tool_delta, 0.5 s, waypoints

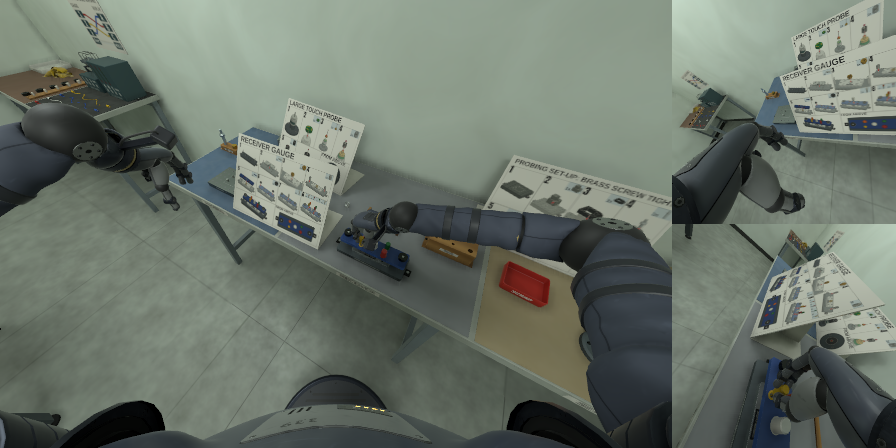R 82 582 425, 2 100 6, -70 -3 71, 6, tips 15 36 124, 24 54 125, 6 60 125, -10 43 56, -22 42 51. L -360 346 391, 0 100 0, 17 0 -99, 73, tips 15 -3 125, 24 -91 126, 6 -91 126, -10 -40 66, -21 -39 59. Base. Head 0 50. Camera 680, 0 77 64, 100 0 0

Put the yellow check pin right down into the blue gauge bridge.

R500499512500500500494t501513496i498494498m500492497r499499500l500500500 Lt500500500i500499500m500499500l500500500 B500500500
